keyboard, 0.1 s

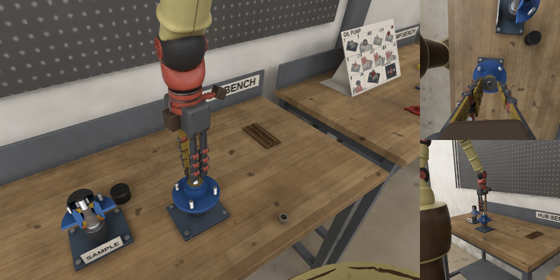R -52 410 424, 0 100 0, -62 0 78, 36. Base. Camera 595, -1 62 79, 100 2 0

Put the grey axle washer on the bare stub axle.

> d2 f1 w1 x11
